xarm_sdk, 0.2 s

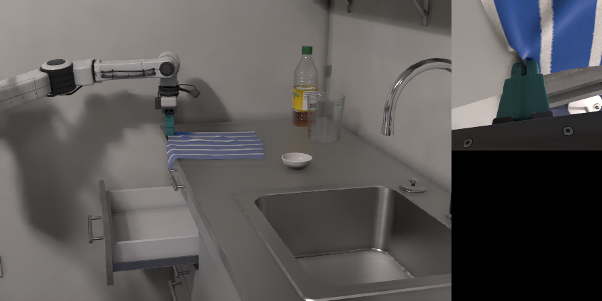R 583 -640 924, 0 0 -100, -99 17 0, 3. Camera -1386 -374 1452, 93 -22 -29, -22 -97 0
arm.set_servo_cartesian([583.4, -639.6, 923.5, -180.0, 0.1, -99.9])
arm.set_gripper_position(27)

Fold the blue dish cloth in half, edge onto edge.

arm.set_servo_cartesian([573.8, -637.9, 940.1, -180.1, 0.2, -100.0])
arm.set_gripper_position(39)
